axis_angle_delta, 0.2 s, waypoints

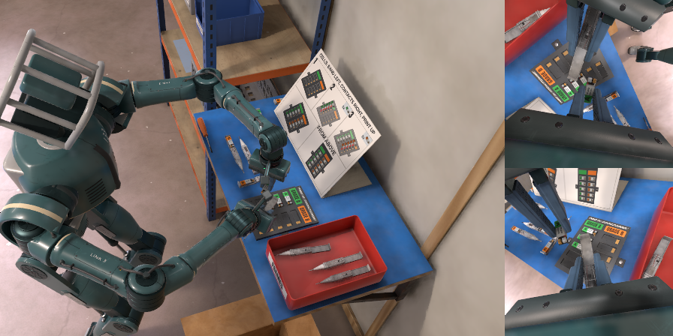R 573 80 99, 29 70 -66, 93 -38 0, 20. L 562 149 136, 0 0 -100, -97 25 0, 15. Base. Camera 614 -767 1378, -7 61 -79, 98 18 6

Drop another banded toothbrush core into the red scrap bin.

right position: 2.7 -1.8 0.3; rotation: 0.00 0.00 -1.00 6.3; gripper: 0.0
left position: -0.2 0.2 -0.7; rotation: 0.00 0.00 1.00 6.1; gripper: 0.0
base: 0.0 0.0 0.0
